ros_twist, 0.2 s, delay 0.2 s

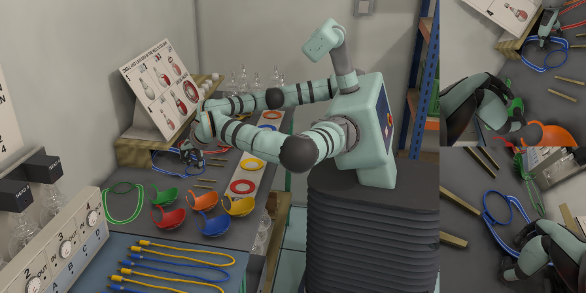R 647 163 798, 17 -5 -98, 29 96 0, 16, tips 14 19 91, 14 59 91, 5 37 63. L 516 389 919, 0 0 -100, -98 21 0, 9, tips 14 -24 91, 15 -55 92, 5 -37 63. Base. Camera -48 1399 1596, 37 -80 -47, -92 -40 -5

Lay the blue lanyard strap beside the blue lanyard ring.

right_twist: {linear: {x: 0.000, y: 0.000, z: 0.000}, angular: {x: 0.00, y: 0.00, z: 0.00}}
right_gripper: {position: 0.018}
right_thumb: {thumb_x: 0.000, thumb_y: 0.000, thumb_z: 0.000}
right_index: {index_x: 0.000, index_y: -0.006, index_z: -0.001}
right_middle: {middle_x: 0.000, middle_y: 0.000, middle_z: 0.000}
left_twist: {linear: {x: 0.000, y: 0.000, z: 0.000}, angular: {x: 0.00, y: 0.00, z: 0.00}}
left_gripper: {position: 0.009}
left_thumb: {thumb_x: 0.000, thumb_y: 0.000, thumb_z: 0.000}
left_index: {index_x: 0.000, index_y: 0.000, index_z: 0.000}
left_middle: {middle_x: 0.000, middle_y: 0.000, middle_z: 0.000}
cmd_vel: {linear: {x: 0.000, y: 0.000}, angular: {z: 0.00}}
